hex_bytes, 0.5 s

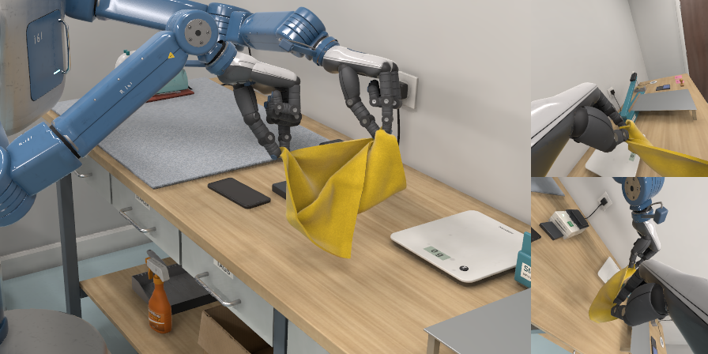R 37 590 1544, 28 93 -25, 82 -10 56, 0, tips 20 55 177, 23 77 179, 9 64 89, -14 61 79, -31 59 72. L 244 584 1642, 26 85 -45, -86 42 29, 0, tips 22 -53 176, 24 -75 179, 9 -64 89, -14 -61 80, -31 -59 72. Camera 861, 1 39 92, 100 -2 0

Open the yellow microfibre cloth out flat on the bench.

39981D76C8DF5917A2FFF80080080080080080080080080080080080080080080099C5177A39C591867FFFF800800800800800800800800800800800800800800800
